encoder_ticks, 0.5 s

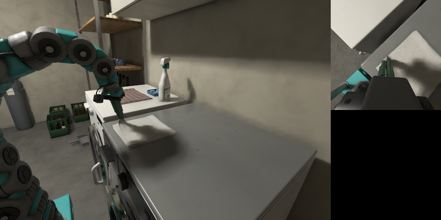R joints 11 -3 -3 19 22 34 -44, 409 60 892, 26 22 -94, 64 -76 0, 2. Torso joints 213. Camera 233 -537 1155, 53 77 -37, 83 -56 2
2169,2010,2015,2263,2294,2429,1542,2,213

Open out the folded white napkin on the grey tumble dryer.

2181,2016,2014,2250,2311,2425,1593,1,213
